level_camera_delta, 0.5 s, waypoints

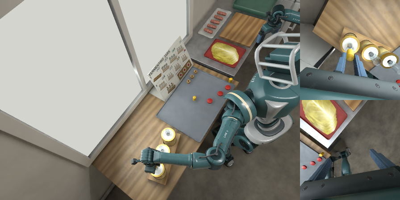R 617 1115 1030, 0 100 0, 94 0 34, 110. L -165 1137 218, 0 100 0, 17 0 98, 22. Base. Camera 1400, -14 87 48, 99 16 0

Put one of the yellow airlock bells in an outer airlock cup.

R500500500 L500521500500500500494
